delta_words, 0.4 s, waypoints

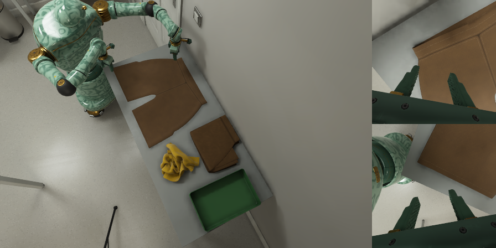R -422 1320 827, -1 100 -3, 91 0 -41, 57. L 18 1316 942, 6 100 -2, -25 -1 -97, 57. Base. Camera 2224, 6 94 33, 100 -6 0

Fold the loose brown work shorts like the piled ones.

R right 23 down 50 away 55 tipaway 2 cw 4 tipright 1 close 5 L right 33 down 55 away 38 tipaway 2 ccw 6 tipleft 3 close 5 B500500500
